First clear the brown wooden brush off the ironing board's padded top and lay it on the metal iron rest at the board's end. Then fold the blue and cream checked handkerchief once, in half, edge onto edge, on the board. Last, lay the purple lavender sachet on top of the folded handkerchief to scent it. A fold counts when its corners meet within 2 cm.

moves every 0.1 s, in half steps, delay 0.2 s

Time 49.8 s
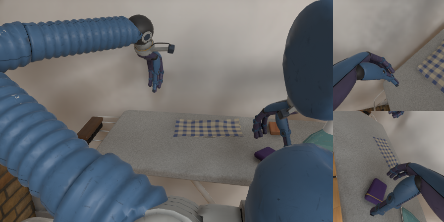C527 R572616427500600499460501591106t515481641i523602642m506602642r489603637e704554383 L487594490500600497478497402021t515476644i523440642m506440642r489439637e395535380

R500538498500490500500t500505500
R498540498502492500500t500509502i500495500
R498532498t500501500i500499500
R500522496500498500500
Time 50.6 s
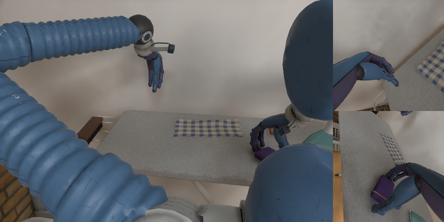C527 R572627427501600499453501588094t515487641i523596642m506597642r489597637e705562385 L487594490500600497478497402021t515476644i523440642m506440642r489439637e395535380

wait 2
Rt500501500i500498500m500498500r500498500
Rt500502503i500495500m500495500r500494500
Rt500508500i500492500m500492500r500491500
Rt500509500i500490500m500490500r500490500
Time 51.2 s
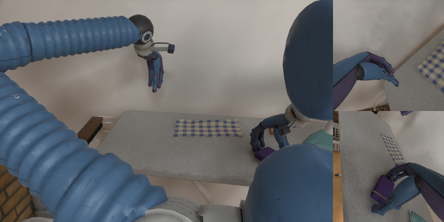C527 R572627427501600499453501588092t515487642i523594642m506595642r490595637e705562385 L487594490500600497478497402021t515476644i523440642m506440642r489439637e395535380

Rt500510499i500489500m500489500r500489500
Rt500505500i500495500m500495500r500499500
Rt500499501i499500500m499500500r500500501
Rt501506502i500499500r500499500
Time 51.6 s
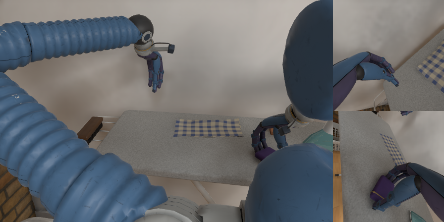C527 R572627427501600499453501588081t514488642i523584642m506585642r489585637e705561385 L487594490500600497478497402021t515476644i523440642m506440642r489439637e395535380

Rt502511503i500496499m500499499r500499500
Rt501512501i500494499m500496499r500498499
hold
Rt501512505m500496500
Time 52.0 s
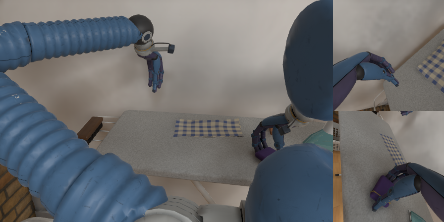C527 R572627427501600499453501588079t515490642i523584642m506586642r489586638e705561385 L487594490500600497478497402021t515476644i523440642m506440642r489439637e395535381

hold
hold
R498488500i500495500r500498500
R498476502
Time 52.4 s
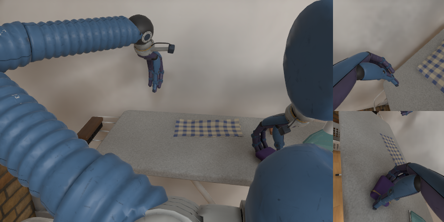C527 R572627427501600499453501588075t515494645i523583642m506584642r489585637e705561385 L487594490500600497478497402021t515476644i523440642m506440642r489439637e395535381

R493458508t501508500i500494500m500496500
R489444515502502502500m500496499e488468503
R478444530502508502500
R464458545500514500500t500509501
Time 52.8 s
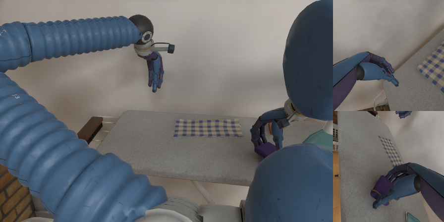C527 R570620429500600500453500588073t515494644i523583642m506583642r489584637e703557385 L487594490500600497478497402021t515476644i523440642m506440642r489439637e395535380

R449476564500522500500
R440488578500528500500
R435494583502530500500 L500496498
R435496583502530500500
